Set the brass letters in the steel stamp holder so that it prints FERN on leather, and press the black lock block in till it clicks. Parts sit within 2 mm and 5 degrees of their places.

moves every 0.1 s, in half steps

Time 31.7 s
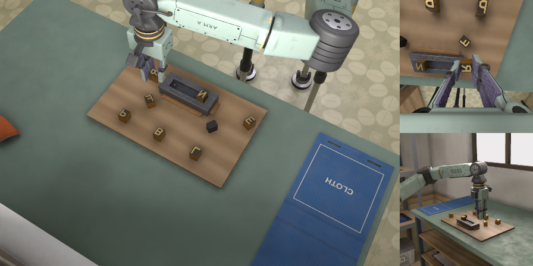C561 R477707408500600500408500540023e564660393

R529498492500462497500
R529498492500462500500
R528498493500462500500
R529498492500462500500
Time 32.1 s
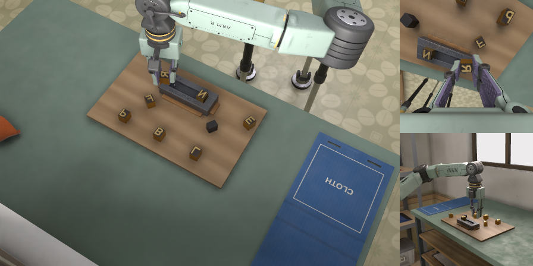C561 R483707406500600500401500513023e570658392

R528498491500464500500
R528498491500464500500e532498498
R529500492500462500500
R529500492502462499500
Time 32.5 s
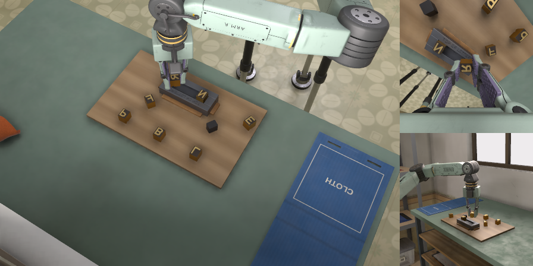C561 R489707405500600500401500486023e577657392

R529500492502462499500
R527498492500462500500
R525498493500462500500
R525498493500462500500
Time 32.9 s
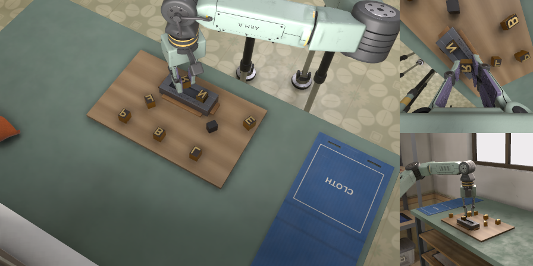C561 R494707403500600500409500459023e583654393

R523498494500464500500
R522500493499462498500
R521504494500462500500
R516508495500462500500
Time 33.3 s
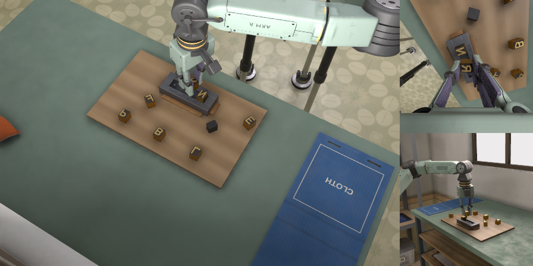C561 R499708402500600500423500436023e588651395

R510512497500462500500
R504514499500462500500
R503516500500462500500e503500500
R500514500500466500500
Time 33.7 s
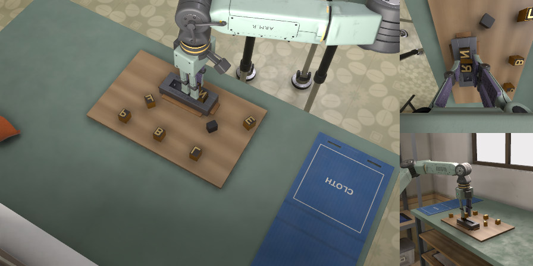C561 R500711401500600500444500417023e590650395

R500510500500478500500
hold
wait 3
R500500500
R500504500
